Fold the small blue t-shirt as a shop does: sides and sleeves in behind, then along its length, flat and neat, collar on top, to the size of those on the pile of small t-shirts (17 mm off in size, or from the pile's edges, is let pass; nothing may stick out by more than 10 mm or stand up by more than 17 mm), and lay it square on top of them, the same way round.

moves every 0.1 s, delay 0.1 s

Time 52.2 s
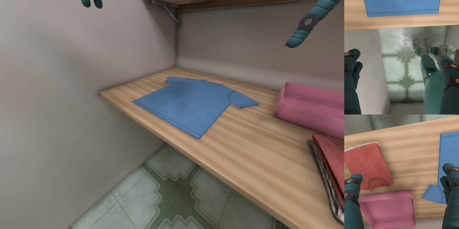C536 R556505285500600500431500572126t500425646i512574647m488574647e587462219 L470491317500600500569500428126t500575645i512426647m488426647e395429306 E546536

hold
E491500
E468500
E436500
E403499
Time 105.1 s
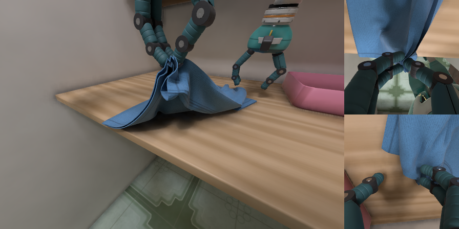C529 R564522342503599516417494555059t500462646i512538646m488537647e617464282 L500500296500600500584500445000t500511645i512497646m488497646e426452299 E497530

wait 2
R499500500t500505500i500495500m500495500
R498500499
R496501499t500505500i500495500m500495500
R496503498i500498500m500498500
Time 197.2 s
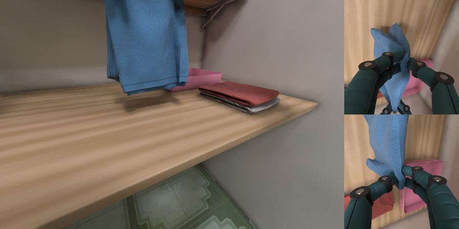C527 R506473342470590532456457579003t500488645i512506647m488508647e586452299 L477473324484590541450457575002t500515646i512496647m488495647e411428294 E502528

R516497510502500502500 L518498510503500502500
R516497512503500502500 L518498511503500502500
R518498512503500501500 L518498511503499501500
R520498513503499501500 L518499512503499501500
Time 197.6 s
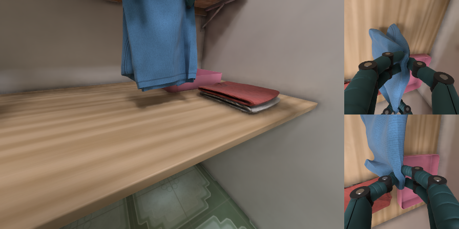C527 R513472347468588536457453577003t500488645i512506647m488508647e591453297 L484472329481588544450453573002t500515646i512497647m488495647e420424295 E502528

R519498513503499502500 L519499512503499502500
R519498513502500502500 L520499513503499502500
R520499515502500502500 L520498513503500501500
R521499516503500502500 L519498513503500501500
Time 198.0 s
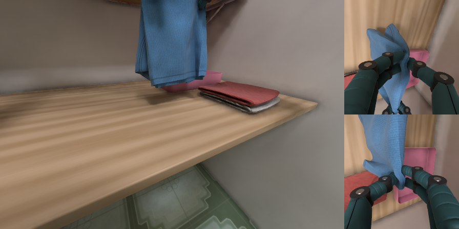C527 R521471352466586538457450575003t500488645i512506647m488508647e597455295 L493471334478586547450449570002t500515646i512497647m488495647e430424298 E502528

R521499516503500501500 L519499514503499502500
R521499517503500501500 L519500515503499502500
R520500517503500502500 L519501516503500501500
R519501516503500502500e510501494 L519501516503500501500
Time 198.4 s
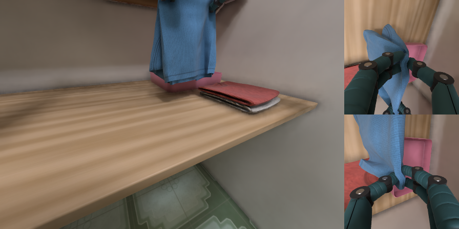C527 R532471361463583542459445572003t500488645i512506647m488508647e602457292 L502471341476583550451445567002t500515646i512497647m488495647e443425300 E502528

R518500516503500502500 L519500516503499502500
R518499516503500502500 L518500516503499502500
R519500516503500501500 L517500517503500501500
R518500516503500501500 L517499517503500501500
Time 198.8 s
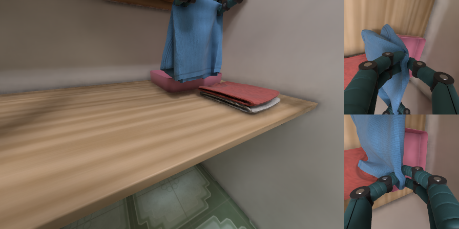C527 R540471368461580546460441570002t500488645i512506647m488508647e605457290 L510471349473580553451441565002t500515646i512497647m488495647e453427300 E502528

R517501517503500502500 L517500517503500502500
R516501517 L517501517503500502500
R515501516502500501500 L516501516503499501500
R513501515503500501500 L515500516503499501500
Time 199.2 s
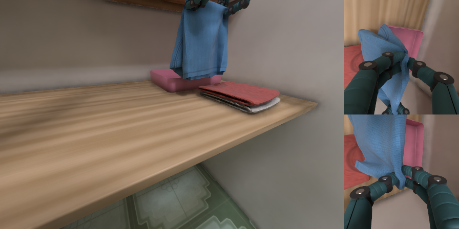C527 R547471375459578548461438568002t500488645i512506647m488508647e605459290 L517471356471578556452438562002t500515646i512497647m488495647e464429299 E502528

R512501514 L514499516502500501500
R512501514502500501500 L513499515502500501500
R511500513502500502500 L511500513503500501500
R510501512 L510502511
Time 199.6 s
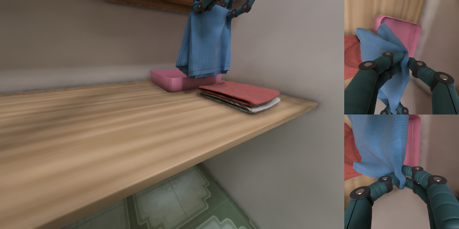C527 R552471380458576550462435566002t500488645i512506647m488508647e605459290 L522471362469576557453435560002t500515646i512497647m488495647e472432297 E502528

R508500511502500501500 L509502510502500501500
R507500509 L508502509
R505501505 L505501505
hold
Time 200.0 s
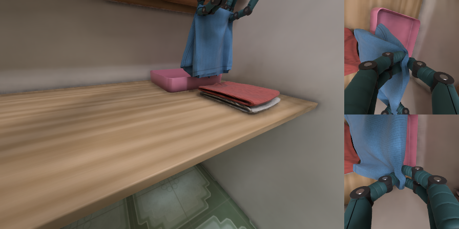C527 R555472385457574551463434565002t500488645i512506647m488508647e604460291 L526472366468574559454434559002t500515646i512497647m488495646e480435294 E502528

hold
hold
hold
hold
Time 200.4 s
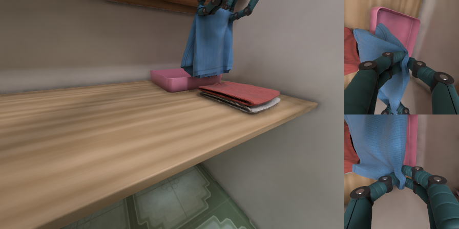C527 R555472385457574551463434565002t500488645i512506647m488508647e603460291 L526472366468574559454434559002t500515646i512497647m488495646e481435294 E502528

hold
hold
hold
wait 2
R501504501 L501504501
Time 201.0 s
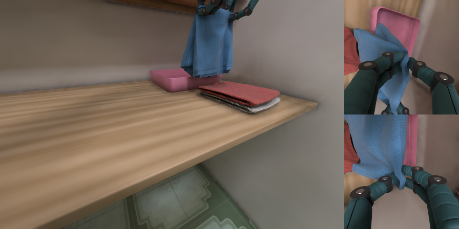C527 R555472385457574551463434565002t500488645i512506647m488508647e603460291 L526472366468574559454434559002t500515646i512497647m488495646e481435294 E502528

R502509501 L503508501
R503511501 L503511501
R503510500 L503510500
R503509499 L503509499
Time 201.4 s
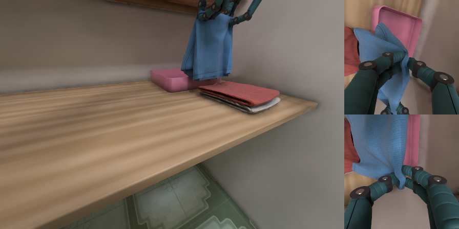C527 R556476385457574551463434565002t500488645i512506647m488508647e604462291 L527476367468574559454434559002t500515646i512497647m488495646e482438295 E502528

R504509498 L504508497
R505506495 L505507495
R507505492499500500500 L506506492
R509505489 L508505488499500500500
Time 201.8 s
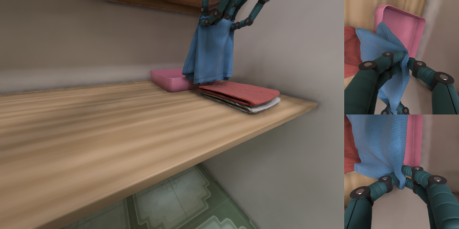C527 R558479384457574551463434565002t500488645i512506647m488508647e606464289 L529479365468574559454433559002t500515646i512497647m488495646e482439295 E502528

R509505486 L509504485499500499500
R510506485499500499500 L510505484499500499500
R510505485e515499488 L510506485
R510506486 L510507486499500500500
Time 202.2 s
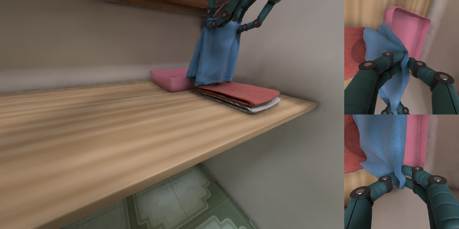C527 R562481378458575551462435566002t500488645i512506647m488508647e612465285 L533481359469575558453435559002t500515646i512497647m488495646e483438294 E502528

R510507486499500500500 L510507486499500499500
R509508486498500499500 L510507486499500499500
R509508487 L509508487
R509508487499499500500 L509509488499500500500
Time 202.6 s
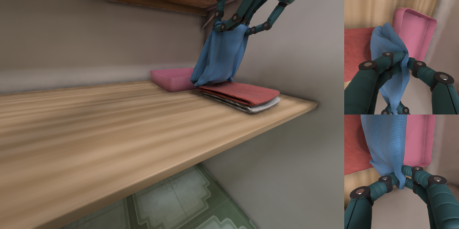C527 R567484371459577549462436567002t500488645i512506647m488508647e619466278 L538484352470576557453436560002t500515646i512497647m488495646e485439293 E502528

R509509487499499500500 L509508488498500499500
R508509488499499499500 L508508488
R507508488498500499500 L507508489499500499500
R506508489 L507509490499500499500
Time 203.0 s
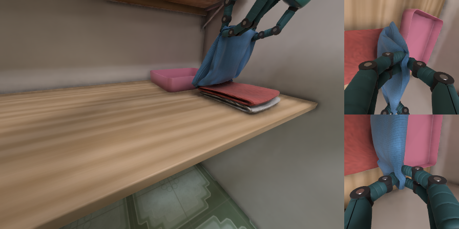C527 R570488365459578548461438568002t500488645i512506647m488508647e624467273 L541488347471578556452438562002t500515646i512497647m488495646e487441292 E502528

R507509490499500499500 L508509489499500499500
R507510490 L507510489499500499500
R507510490499500499500 L506510490498500499500
R506510491498500499500 L505509492
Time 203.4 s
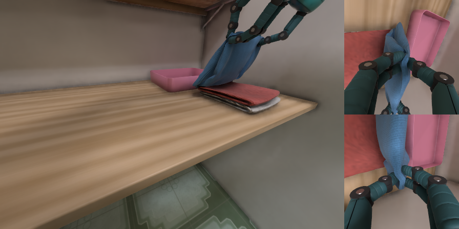C527 R573493361460579547460439569002t500488645i512506647m488508647e627467269 L544493342472579554451440563002t500515646i512497647m488495646e489443292 E502528

R505509492 L505509492
R505509493499499500500 L504508492499500500500
R504509494499499499500 L504507493
R503507495499500499500 L504507495499501499500
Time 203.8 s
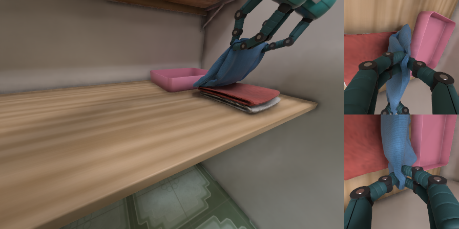C527 R575496358460580545459441569002t500488645i512506647m488508647e629468266 L546496339472580553451441564002t500515646i512497647m488495646e490444291 E502528

R503505496 L504507497
R502503498
L501501499
hold
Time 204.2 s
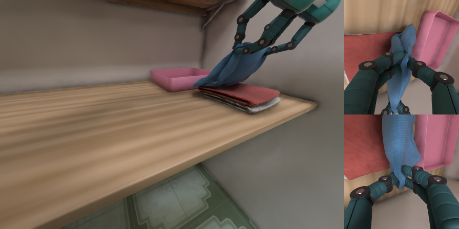C527 R576498356461581545459441570002t500488645i512506647m488508647e630468265 L548498338473581553451441564002t500515646i512497647m488495646e491445291 E502528

R500500500
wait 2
R501502498 L501502499
R503504496 L501505498
R503506495499501499500 L502507496499501500500
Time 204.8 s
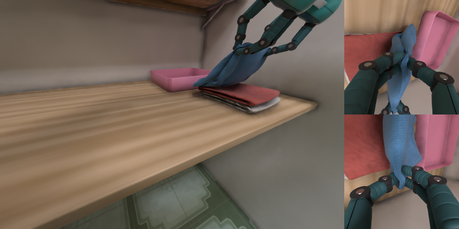C527 R576499356461581545459441570002t500488645i512506647m488508647e630468264 L548498337473581553451441564002t500515646i512497647m488495646e491445291 E502528

R503507494 L504506494
R505508493499501500500 L504507494499501499500
R506508493499501500500 L504509494499501499500
R505510493499501499500 L503510495
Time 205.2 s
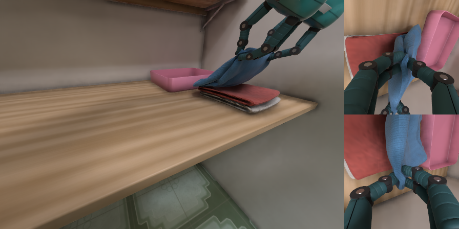C527 R578502353462581544460443571002t500488645i512506647m488508647e632468262 L549502335475582552451443566002t500515646i512497647m488495646e491447291 E502528

R505511494499501499500 L504510494499502500500
R506511494499501500500 L504511494499502499500
R505512493499501500500 L505512494499501499500
R505512493499501499500e503496494 L505513495499501499500
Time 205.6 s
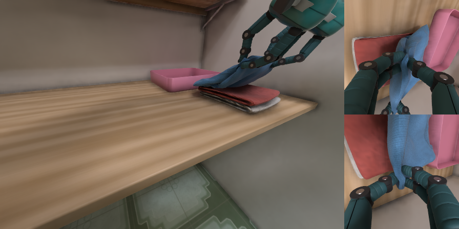C527 R581507350464582544460444573002t500488645i512506647m488508647e633468258 L551506333477582552452444568002t500515646i512497647m488495646e491449291 E502528

R505512494499501499500 L504513494499501499500
R504511495498500499500 L504513494498501499500
R503513495498500499500 L504513495498501499500
R503512495498500499500 L504512495498500499500
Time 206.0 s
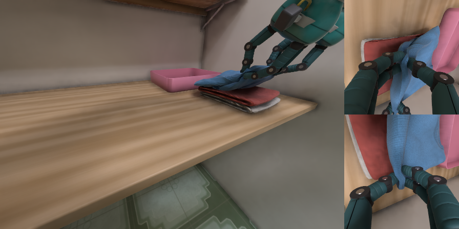C527 R582512348465584542460446574002t500488645i512506647m488508647e634468256 L553512330478584550453446570002t500515646i512497647m488495646e492452291 E502528

R502512494498500499500 L503512495498500499500
R502511494 L503511496
R503511495499500499500 L503510497499500499500
R503509497499500499500 L502509496499500499500
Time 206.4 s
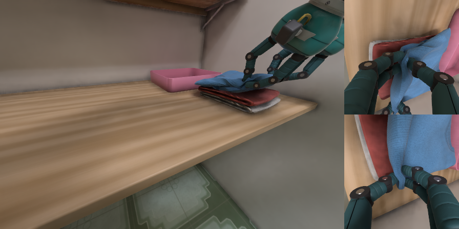C527 R583517345466585540460448575002t500488645i512506647m488508647e635469255 L554517328479585548452448571002t500515646i512497647m488495647e493455291 E502528

R503508498499499499500 L501509496499500499500
R502508497 L502508496
R502507497499500500500 L503507497
R502504498 L502504499499500500500
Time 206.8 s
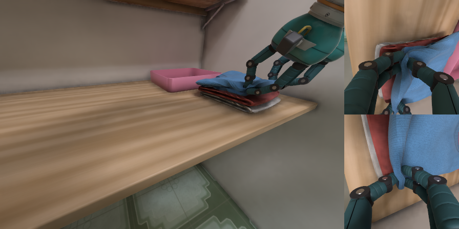C527 R584521344467586539458450576003t500488645i512507647m488508647e635470254 L555521326480586547451450572002t500515646i512497647m488495647e494457291 E502528

hold
L500500500
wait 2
R501501499 L501500499
hold
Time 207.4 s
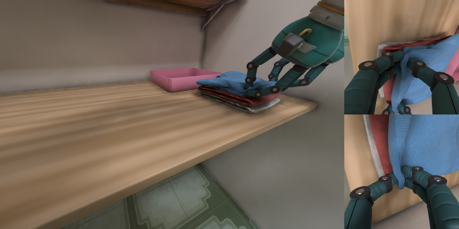C527 R585521344467586539459450576003t500488645i512507647m488508646e635470253 L556522326480586546451450572002t500515646i512497647m488495647e494458290 E502528

R502501498 L501500498
R502501498 L501500497
R502502498 L502500496
R502502499 L502500496
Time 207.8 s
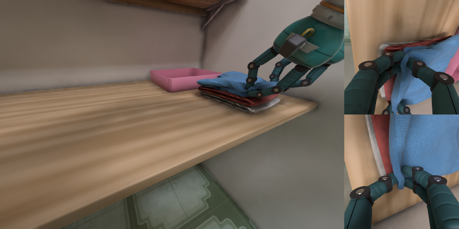C527 R585522343467586539459450576003t500488645i512507647m488508646e636469253 L556522325480586546451450572002t500515646i512497647m488495647e494458290 E502528

R502501499 L502500497
L501501497
R501501499
hold
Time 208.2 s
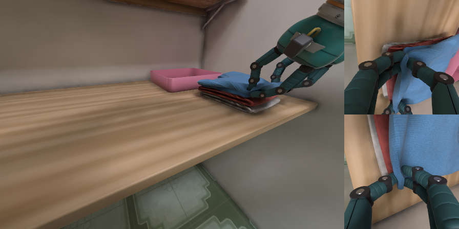C527 R586522343467586539459450576003t500488645i512507647m488508646e636469252 L557522324480586546451450572002t500515646i512497647m488495647e495458290 E502528

hold
hold
Li500496500m500496500
hold
Li500496500m500496500
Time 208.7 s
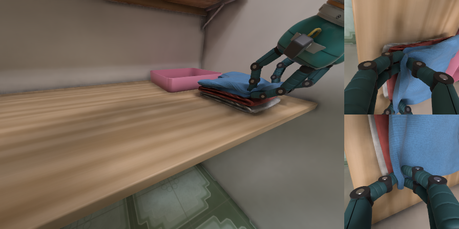C527 R586522343467586539459450576003t500488645i512507647m488508646e636469252 L556522324480586546451450572003t500512645i512494648m488492647e495458290 E502528

Li500496500m500496500
Li500496499m500496499
Li500496499m500496499
Li500496499m500496499
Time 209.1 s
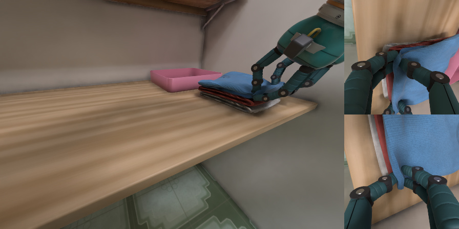C527 R586522343467586539459450576003t500488645i512507647m488508646e636469252 L556522324480586546451450572002t500503641i512486648m488482648e495458290 E502528

Li500496499m500496499
Li500496499m500496499
Li500496499m500496499
Li500496499m500495499
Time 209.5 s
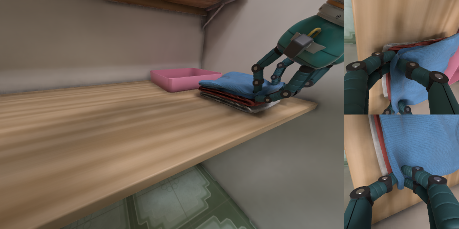C527 R586522342467586539459450576003t500488645i512507647m488508646e636469252 L556522324480586546451450572004t500500640i512482647m488478647e495458290 E502528

Li500496499m500496500
Li500494500
hold
hold
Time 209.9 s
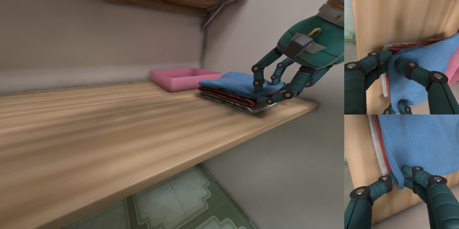C527 R586522342467586539459450576003t500488645i512507647m488508646e636469252 L556522324480586546451450572007t500499640i512477646m488474647e495458290 E502528

Rt500499499
Rt500494500
Rt500494499
Rt500494499
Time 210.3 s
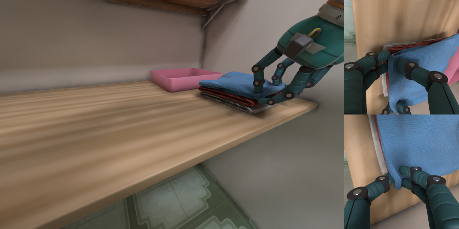C527 R586522342467586539459450576005t500481646i512502646m488504645e636469252 L556522324480586546451450572008t500499639i512474646m488474647e495458290 E502528

Rt500493499
Rt500492500
Rt500492500
hold
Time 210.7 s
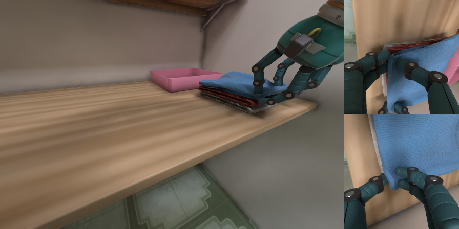C527 R586522343467586539459450576010t500472645i512497643m488500643e636469252 L556522324480586546451450572008t500499639i512474646m488474647e495458290 E502528

hold
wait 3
R500500500 L501499499
R500499500
R500498499 L501499499
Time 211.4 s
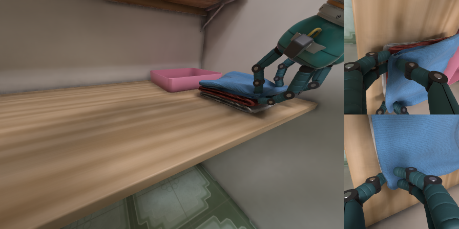C527 R586522343467586539459450576013t500468645i512495642m488499643e636469252 L557522324480586546451450572008t500499639i512474646m488473647e495458290 E502528

R501497499 L501498499
R501497498 L501496498
R501496497 L502495498
R501493497 L502494497
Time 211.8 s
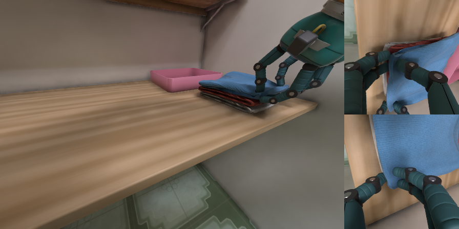C527 R586521342467586539459450576012t500468645i512494642m488499643e636468251 L557521323480586546451450572008t500499639i512474646m488473647e495457289 E502528

R502490497 L503492496
R502489498 L503490496
R502488498 L503488497
R501487500498500499500 L502487499499500499500
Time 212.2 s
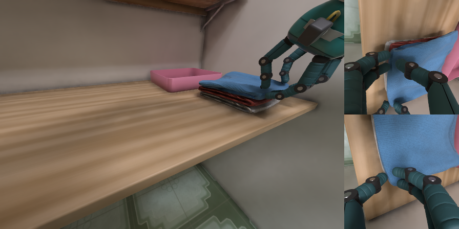C527 R587517341467586539459450576012t500468645i512494642m488499643e637465250 L558517321480586546451450572008t500499639i512474646m488473647e496455288 E502528

R499486501497500498500 L499487501497500497500
R495487503497499498500 L496487504495500497500
R493487505497499498500 L494487506495501497500
R492487506496500498500 L494487507496501497500
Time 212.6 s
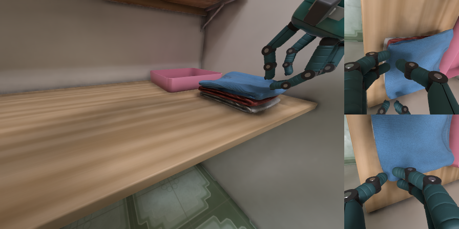C527 R586511341469588536457453577012t500468645i512494642m488499643e636465253 L558512322483589543450455574008t500499639i512474646m488473647e494452290 E502528

R493487507497500498500 L494488508496500498500
R493489507498500498500 L494489508496500498500
R495491506498500498500 L495491507
R497495503 L497495504499500499500
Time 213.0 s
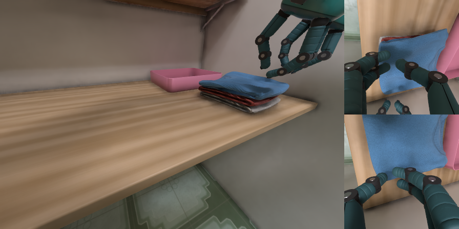C527 R583506344471590532456458579012t500468645i512494642m488499643e633465259 L555506325487592537449461577008t500499639i512474646m488474647e489449293 E502528

hold
R500500500
hold
R500500501500499500500t500513500i500517504m500519504 Lt500518506i500508500m500509500
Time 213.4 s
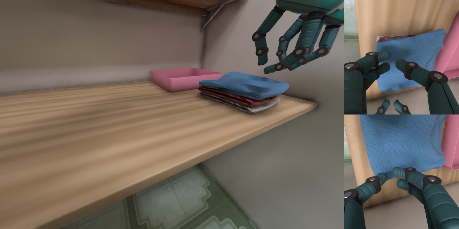C527 R583505345472591530455460580012t500468645i512494642m488499643e632466261 L555505326488592536449463577008t500499639i512474646m488473647e488449294 E502528

R500500501502493498500i500524505 L499500501t500520506
R500501502504486496500m500516503 L498501503499500500500
R501501503504484494500 L497501504
R501501504504484494500m500503500 L497501505m500501500
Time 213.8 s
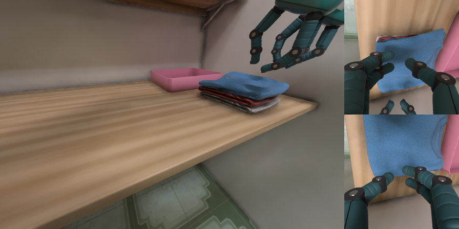C527 R583505345472591530443459571018t500480645i512515646m488516646e631466262 L554505327488593536449463578019t500517645i512482646m488482647e488449294 E502528

R501500503505483494500 L496501505
R501501502505483494500 L496501505
R501501502504483494500 L496500505499500499500
R501500502504483495500e499498502 L496501506
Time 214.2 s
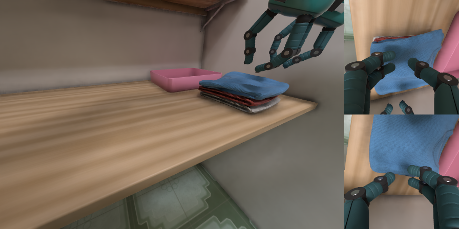C527 R583505346473592529426460554020t500481645i512518647m488518646e631467263 L553505329488593536449463578020t500519645i512482646m488482647e487449295 E502528

R501500502505484495500 L495502506
R501501502505484494500 L495502505499499500500
R500501503504483494500 L496501505
R500501503504484494500 L496502506
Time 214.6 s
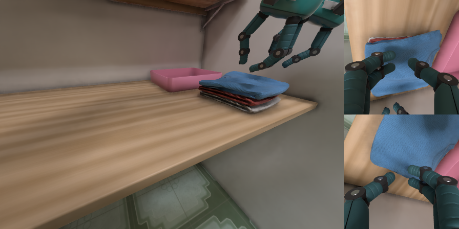C527 R584505347473592529412464531020t500481645i512518647m488518646e630466264 L551506331488593534448465578020t500519645i512482646m488482647e485450296 E502528

R500501502505484495500 L495502507500500499500
R500501501505483495500 L495501506499500499500
R500501501504483494500 L495501505
R500501502504484494500 L495501506
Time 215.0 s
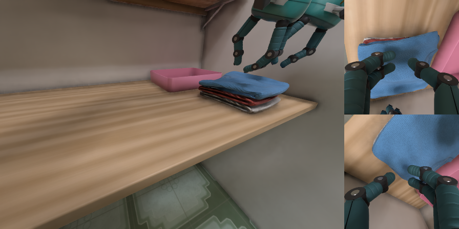C527 R584505348473592528404471505020t500481645i512518647m488518646e629467265 L549506334489594533447466578020t500519645i512482646m488482647e483450297 E502528

R500502502505484494500 L495501507499499499500
R500502502505483494500 L495501507
R500501502504483495500 L495501507
R500500502504484495500 L495501507499500500500
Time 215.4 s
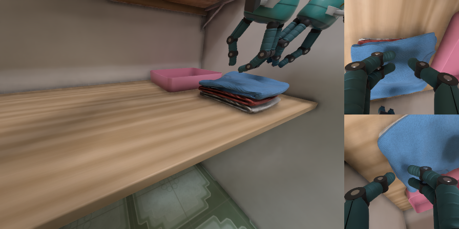C527 R584506349475593528404481479020t500481645i512518647m488518646e629468266 L547507336490594532446468578020t500519645i512482646m488482647e481451298 E502528

R500500502504484495500 L495501507
R499501502504483495500 L495501506499500499500
R499502502504483495500 L494501507
R500502502504483495500 L495501507
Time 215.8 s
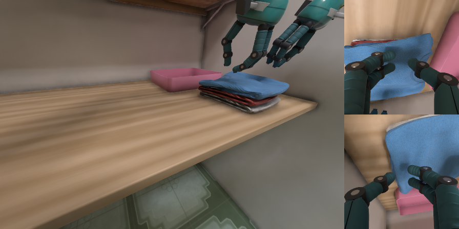C527 R583506350475593527412490454020t500481645i512518647m488518646e628468267 L544507339490595531446469578020t500519645i512482646m488482647e479451299 E502528

R500502502504483495500e499497501 L495502507499499500500
R500501502504483495500 L495502507
R500501502505483495500 L495502506
R500503502505483494500 L495502505500500499500
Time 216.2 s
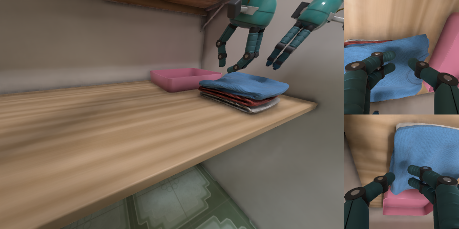C527 R583507351475593526429501430020t500481645i512518647m488518646e627468268 L542508343490595529445470578020t500519645i512482646m488482647e477452300 E502528

R500502502504483494500 L496501505499500499500
R499502502504483495500 L496500505
R499502502504484495500 L496501505
R500503502504484495500 L496501505
